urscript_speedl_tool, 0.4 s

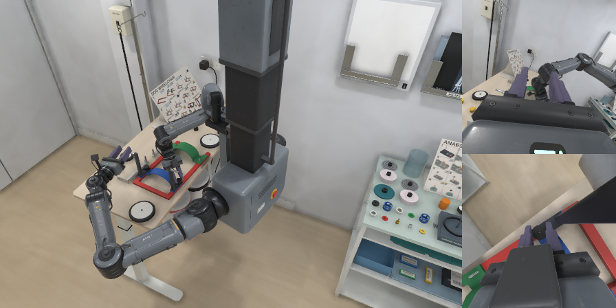R -286 1290 1274, 30 87 -40, -80 0 -60, 28. L -483 986 1159, 34 -13 93, 92 -16 -36, 43. Base. Camera 2228, 0 66 75, 100 1 0

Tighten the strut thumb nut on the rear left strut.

speedl(in_tool([-0.002, 0.003, 0.002, -0.69, 0.00, 1.19]), a=5) # right
rq_move(194) # right
speedl(in_tool([0.000, 0.000, 0.000, 0.00, 0.00, 0.00]), a=5) # left
rq_move(137) # left
set_base([0.000, 0.000, 0.000])
